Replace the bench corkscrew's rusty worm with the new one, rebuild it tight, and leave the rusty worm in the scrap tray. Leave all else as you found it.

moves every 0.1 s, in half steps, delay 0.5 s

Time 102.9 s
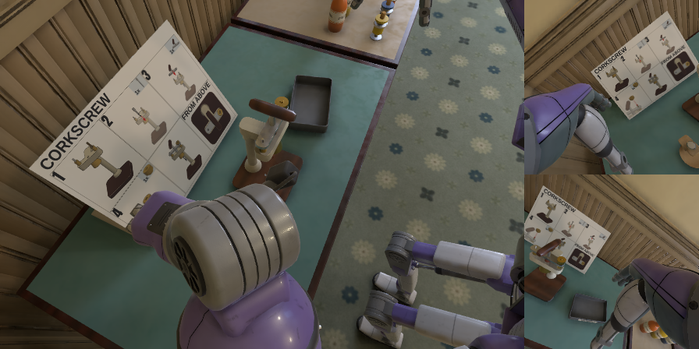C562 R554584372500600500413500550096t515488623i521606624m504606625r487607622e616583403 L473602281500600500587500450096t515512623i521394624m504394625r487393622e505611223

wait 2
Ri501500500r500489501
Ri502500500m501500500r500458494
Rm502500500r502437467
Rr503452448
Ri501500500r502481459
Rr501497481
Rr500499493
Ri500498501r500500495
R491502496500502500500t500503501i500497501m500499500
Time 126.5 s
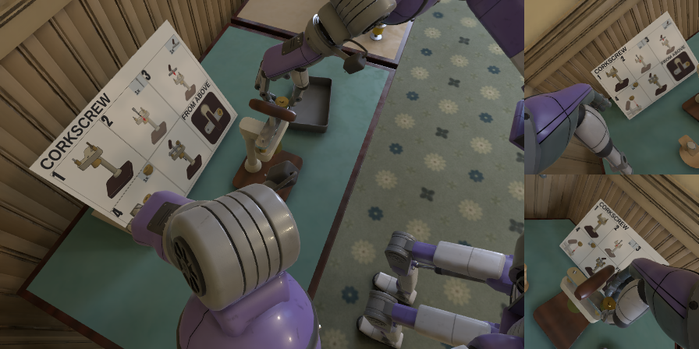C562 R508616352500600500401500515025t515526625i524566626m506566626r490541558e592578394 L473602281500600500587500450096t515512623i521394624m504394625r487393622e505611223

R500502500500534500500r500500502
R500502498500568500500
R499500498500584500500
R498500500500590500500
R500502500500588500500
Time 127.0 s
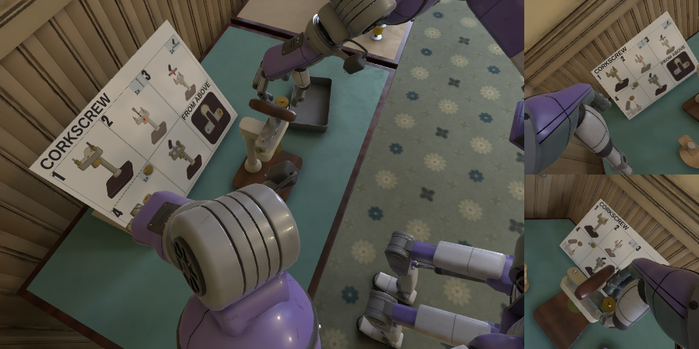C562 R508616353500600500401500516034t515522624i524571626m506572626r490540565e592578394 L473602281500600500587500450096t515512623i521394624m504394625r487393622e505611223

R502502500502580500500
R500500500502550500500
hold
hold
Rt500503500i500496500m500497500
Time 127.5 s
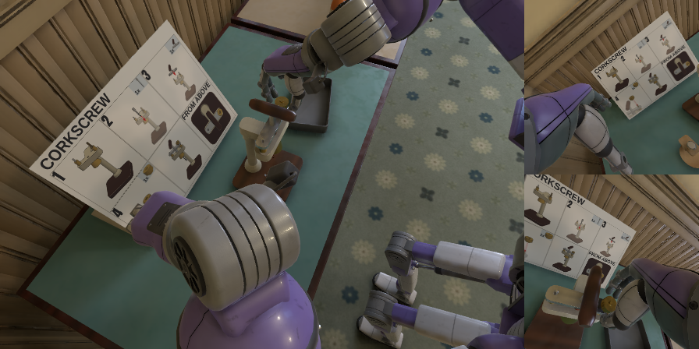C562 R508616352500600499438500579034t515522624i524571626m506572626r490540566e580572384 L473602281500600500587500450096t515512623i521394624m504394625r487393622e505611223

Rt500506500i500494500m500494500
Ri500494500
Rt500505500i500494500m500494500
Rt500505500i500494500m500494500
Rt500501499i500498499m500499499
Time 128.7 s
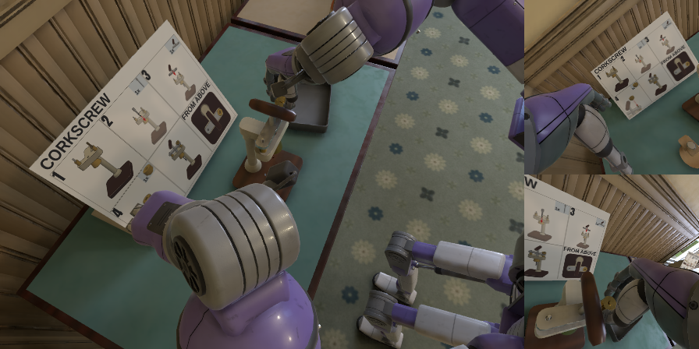C562 R508616353500600500457500590021t515529624i524564626m506565625r490540565e576571379 L473602281500600500587500450096t515512623i521394624m504394625r487393622e505611223

R500498500498416500500
R500496500500418500500r500501497
R500496500500448502500
hold
R500496500500498500500t501520493i498488496r500501499
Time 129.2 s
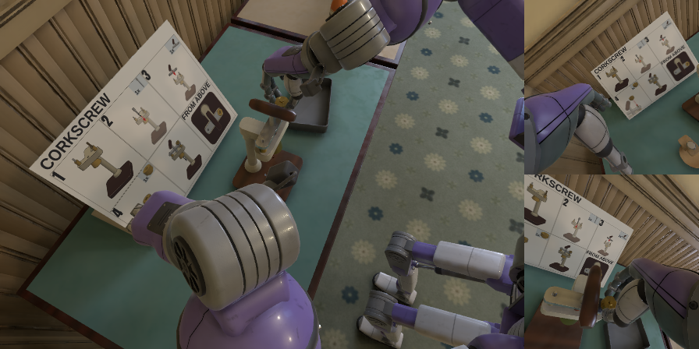C562 R508616352500600501418500558019t515530624i524564626m506564625r490540561e587574390 L473602281500600500587500450096t515512623i521394624m504394625r487393622e505611222

hold
hold
Rt501516495i499491497m500493497r500501499
Rt500505499i500497499m500498499r500501500
Rt500499500i500501500m500501500r500499500
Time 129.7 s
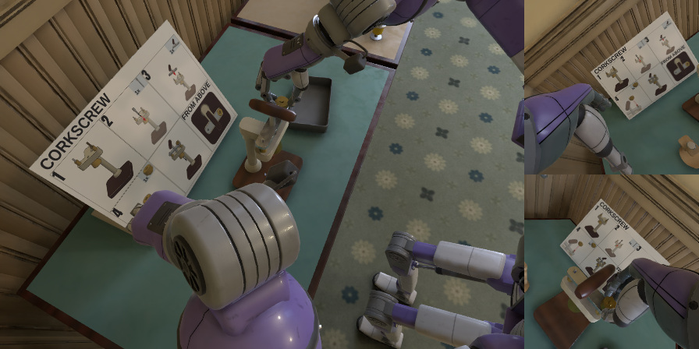C562 R508616353500600500401500514019t515530624i524563625m506564625r490541557e592579394 L473602281500600500587500450096t515512623i521394624m504394625r487393622e505611222

Rt500499500m500501500r500499501
Rt500499500i499502500m500502500
Rt500498500i500502500m500502500
Rt500495500i500506500m500506500r500500501
R500502500t500495500m500505500r500499505
Rt500497500r500499506
Rr500499506
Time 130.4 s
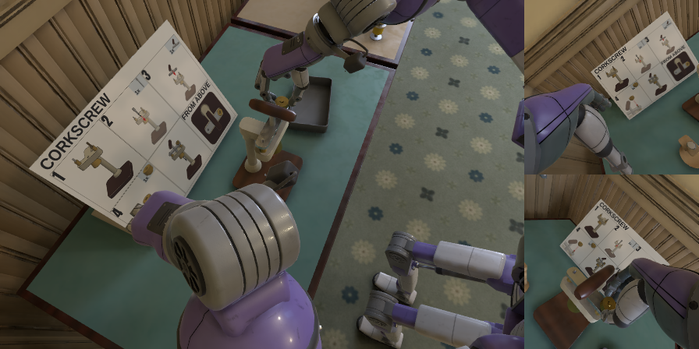C562 R508616353500600500401500514024t515527624i524566626m506566625r490542557e592579394 L473602281500600500587500450096t515512623i521394624m504394625r487393622e505611222

R500500500500506500500r500500504
R502502500500536500500
R502502499500568500500
R500500498500584500500r500500501e455466458
R500500500500586500500
R500500500500588500500
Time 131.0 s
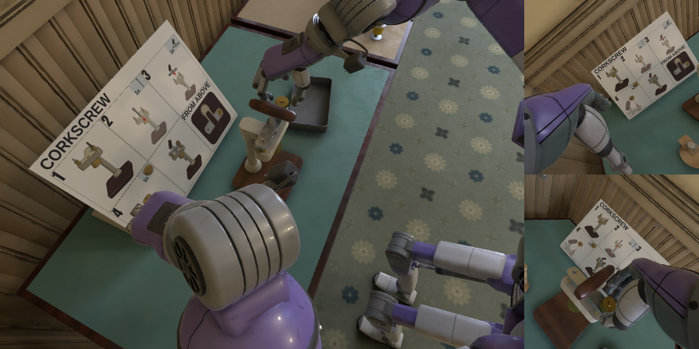C562 R508616353500600500401500515034t515522624i524571626m506571625r490540564e592578394 L473602281500600500587500450096t515512623i521394624m504394625r487393622e505611222

R500500500502582500500
R500502500502552499500
R500500500
hold
Rt500503500i500496500m500497500
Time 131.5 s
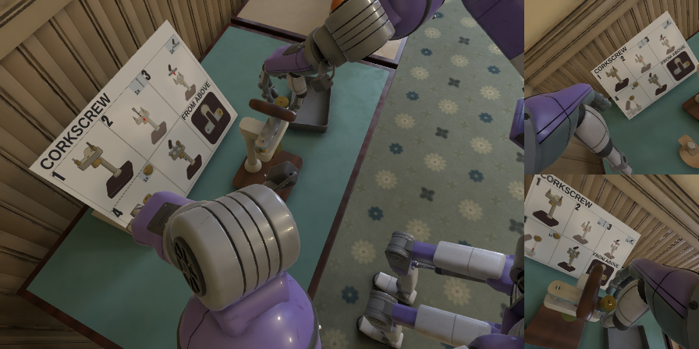C562 R508616353500600499431500573034t515522624i524571626m506571625r490540566e581572384 L473602281500600500587500450096t515512623i521394624m504394625r487393622e505611223

Rt500505500i500494500m500495500
Rt500505500i500494500
Rt500504500i500494500m500495500
Rt500504500i500499499m500495500
Rt500504500m500495500
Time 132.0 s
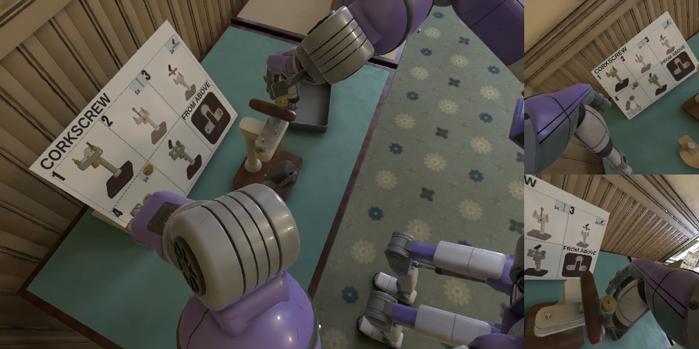C562 R509616353500600500457500590034t515522624i524571626m506571625r490540566e576571380 L473602281500600500587500450096t515512623i521394624m504394625r487393622e505611223

R500500498500494500500t500501500i500497499m501500500
R500500500500464500500t501508498i499492499m500497498r500500499
R500500500500432500500t501514496i498489498m500493497r500500497
R500500500500418500500t501515496
R500498500498414500500t501515495m500493497r500500497e556520549
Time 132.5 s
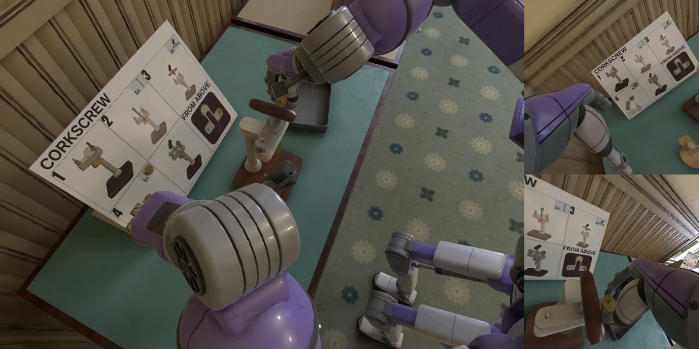C562 R508616353500600500457500590022t515528625i524566626m506564626r490540566e576571379 L473602281500600500587500450096t515512623i521394624m504394625r487393622e505611223

R500498500498412500500t502516495i499489497m500493497r500500497
R500498498500418502500t502515495i499490497
R500498498500450502500t502516495i498488497m500492497r500500497
R500498498500482500500t503518494i498488496m500491496
Rt503519493i498487496r500501497
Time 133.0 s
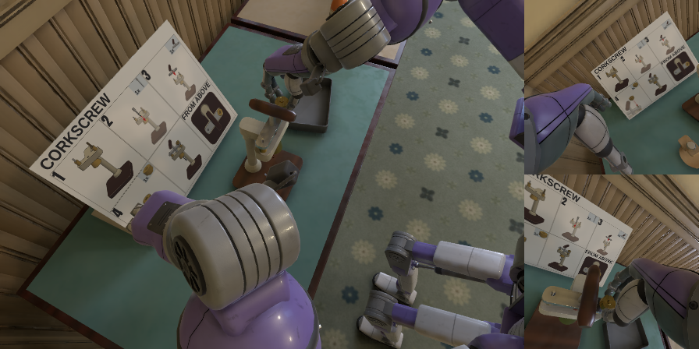C562 R508616353501600501419500558019t515530624i524565626m506563625r490540563e587574390 L473602281500600500587500450096t515512623i521394624m504394625r487393622e505611223

hold
Rt502515495i498491497m500493497
Rt501505499i499497499m500498499r500499501
Rt500499500i500501500m500501500
Rt500499500i500501500m500501500
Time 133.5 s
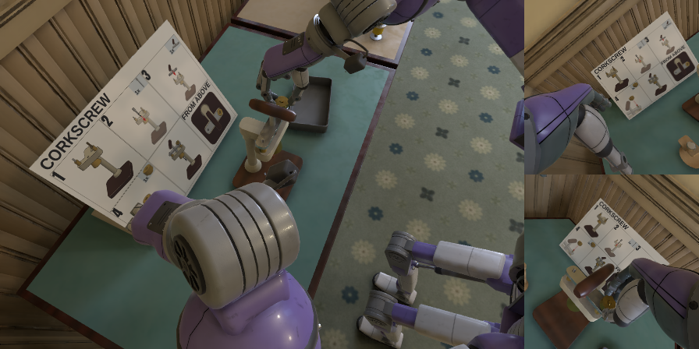C562 R508616353500600501401500514019t514530624i524564626m506563625r490541559e593579395 L473602281500600500587500450096t515512623i521394624m504394625r487393622e505611223

Rt500498500i500502500m500502500
Rt500498500i500502500m500502500
Rt501495500i500506500m500505500r500500502
Ri500505500m500506500r500500504
Ri500503500m500504500r500500505
Rr500500505
R500500500500506500500i499499500
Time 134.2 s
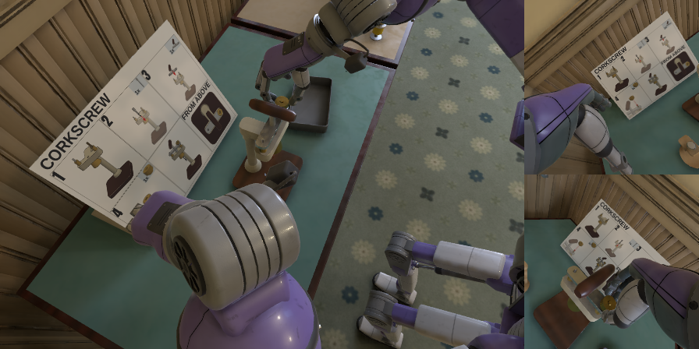C562 R508616353500600500401500514025t514527624i524567626m506567625r490540558e593579394 L473602281500600500587500450096t515512623i521394624m504394625r487393622e505611223

R500500500500536500500r500500502
R500502500500568500500
R499502498500584500500
R498500500500588500500e448466452
R500500500500588500500
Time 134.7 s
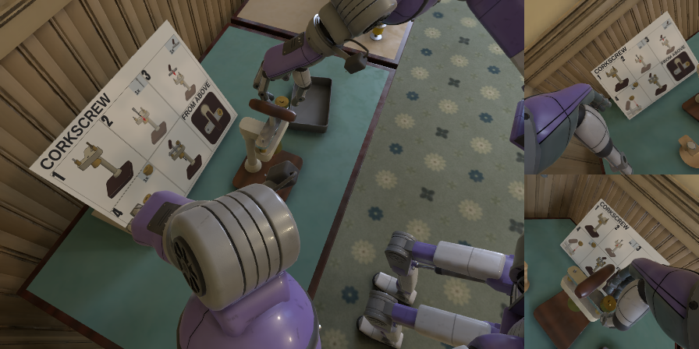C562 R508616353500600501401500516034t515523624i524572626m506572625r490540565e592578394 L473602281500600500587500450096t515512623i521394624m504394625r487393622e505611223

R500500500502582500500
R500502500502550500500
R500500500502516500500
hold
R500500500500500498500t500502501i500495500m500497500
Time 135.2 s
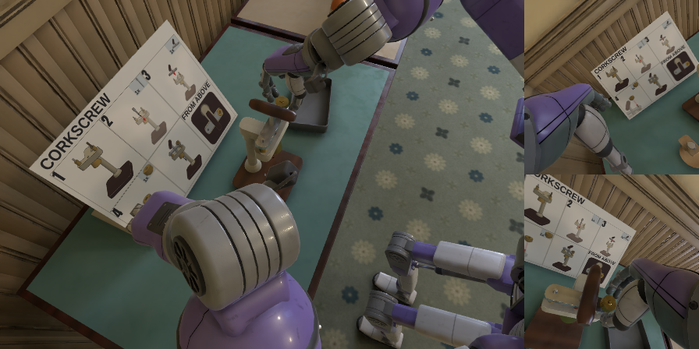C562 R508616353500600499438500578033t515523624i523571626m506572625r490540566e581571384 L473602281500600500587500450096t515512623i521394624m504394625r487393622e505611222

Rt500504501i500493500m500495500
Rt500504500i500493499m500495500
Rt500506500i500493500m500495500
Rt500506500i500498500m500495500
Rt500500499m500495500
